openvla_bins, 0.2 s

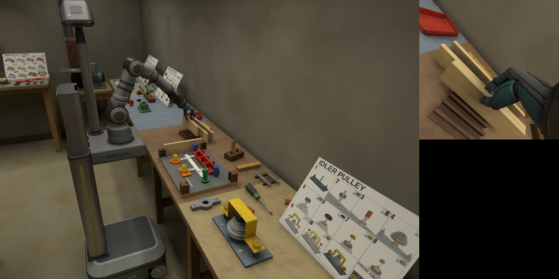R -135 -131 1841, -2 91 42, 89 -17 42, 7, tips 13 29 104, 17 47 106, 4 48 105. Base. Camera 765, 2 -91 -42

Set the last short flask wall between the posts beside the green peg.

128 112 119 128 128 128 0 128 128 128 128 128 128 128 128 128 128 128 128
